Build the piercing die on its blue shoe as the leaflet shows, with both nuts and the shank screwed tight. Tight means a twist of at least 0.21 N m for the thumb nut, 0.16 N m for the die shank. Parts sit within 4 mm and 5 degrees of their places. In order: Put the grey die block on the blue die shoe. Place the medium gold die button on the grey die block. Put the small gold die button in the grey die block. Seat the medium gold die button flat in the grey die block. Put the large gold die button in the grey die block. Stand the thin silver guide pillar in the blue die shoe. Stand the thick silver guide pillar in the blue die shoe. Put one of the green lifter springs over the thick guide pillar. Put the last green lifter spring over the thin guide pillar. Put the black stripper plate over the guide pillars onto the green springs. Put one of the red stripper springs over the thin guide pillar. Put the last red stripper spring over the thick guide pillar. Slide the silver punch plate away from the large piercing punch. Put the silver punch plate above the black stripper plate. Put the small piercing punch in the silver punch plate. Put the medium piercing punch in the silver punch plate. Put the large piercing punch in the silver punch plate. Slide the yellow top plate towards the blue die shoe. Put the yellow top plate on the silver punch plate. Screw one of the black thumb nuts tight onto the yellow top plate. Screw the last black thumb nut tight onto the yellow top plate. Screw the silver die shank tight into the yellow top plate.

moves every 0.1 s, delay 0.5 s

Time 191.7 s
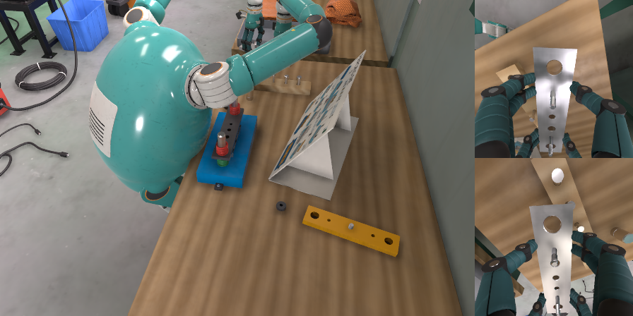C545 R544668553500600501438501421048t500467645i512532647m488532646e559611480 L518669573500600500562500579047t500532645i512467646m488468646e451593602

R494499490500504501500 L498498492500505501500
R497497494500503500500
R498498497 L500498498
R499498499
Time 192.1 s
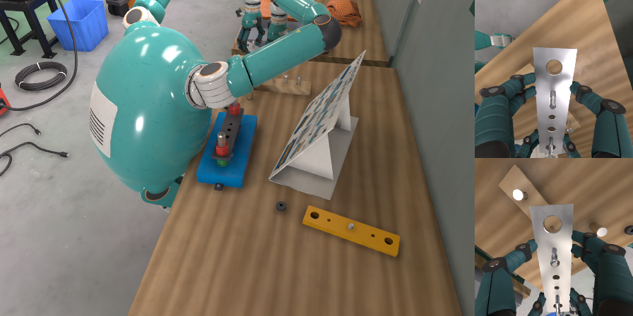C545 R537664539500600501423501436048t500468645i512532647m488532646e562606467 L515665564499600500576501565047t500532645i512467646m488467646e452591600

hold
hold
B499500497
B498500490
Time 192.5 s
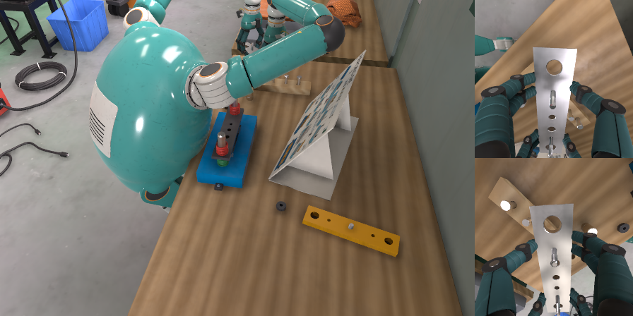C545 R535664535500600501420500440048t500468645i512532647m488532646e563606465 L515665561498600500580501560047t500532645i512467646m488468646e453591599

B496500480
B493500469
B490500458
B488500449
B487501441
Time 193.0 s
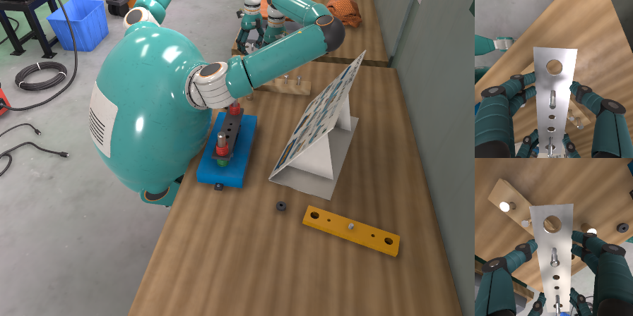C545 R535664534499600500420500440048t500467645i512532647m488532646e563606465 L515665561498600500580501560047t500532645i512467646m488467646e454591599

B486501435
B485501429
B483501425
B483501422
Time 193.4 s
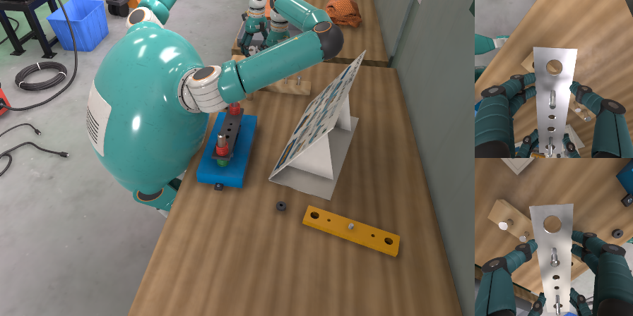C545 R538664522500600500414500449048t500467645i512532647m488532646e556606446 L521665550498600500586501551047t500532645i512467646m488467646e465591594

B483501421
B483502421
B483502424
B484501427
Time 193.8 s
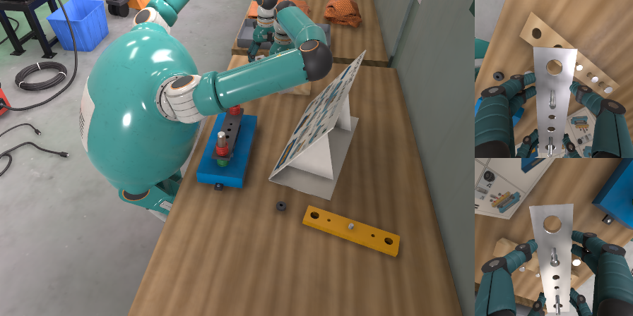C545 R539665497500600501405500468048t500467645i512532647m488532646e540606419 L527665529498600500594502533047t500532645i512467646m488467646e483591582

B485500432
B486500438
B488501447
B490501455
